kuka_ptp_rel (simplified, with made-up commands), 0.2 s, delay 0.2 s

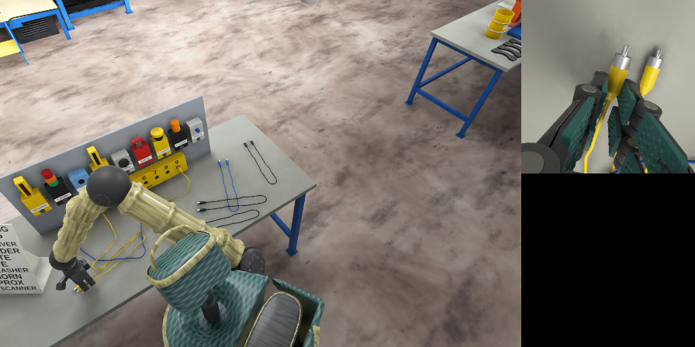R joints 140 -10 21 107 -12 -32 -43, 676 22 50, 0 0 -100, 96 -27 0, 13. Torso joints 554. Base. Camera -204 239 1433, 27 -59 -76, -90 -43 1

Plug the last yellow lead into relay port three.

PTP_REL {A1 2.81, A2 1.22, A3 -2.09, A4 0.95, A5 2.80, A6 -1.48, A7 4.22}
GRIP(0.0)
